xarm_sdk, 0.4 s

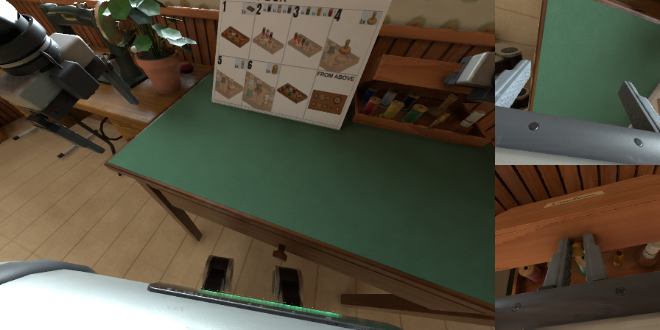R 557 -407 924, 86 -19 -48, -22 -98 0, 16. L 338 300 901, 25 -5 -97, 95 -17 26, 108. Base. Head 8 52. Camera 115 10 1099, 61 9 -79, 14 -99 0
right.set_servo_cartesian([557.2, -407.2, 924.0, 180.0, -61.6, -12.5])
right.set_gripper_position(122)
left.set_servo_cartesian([338.0, 299.9, 901.5, 165.0, 0.0, 79.8])
left.set_gripper_position(832)
base.move(0.0, 0.0, 0.0)
head.move(8.0, 51.9)

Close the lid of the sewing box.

right.set_servo_cartesian([538.2, -404.1, 898.9, 180.5, -60.6, -12.8])
right.set_gripper_position(100)
left.set_servo_cartesian([337.5, 299.9, 901.7, 164.9, 0.0, 79.8])
base.move(-0.2, 0.0, 0.0)
head.move(7.8, 51.9)
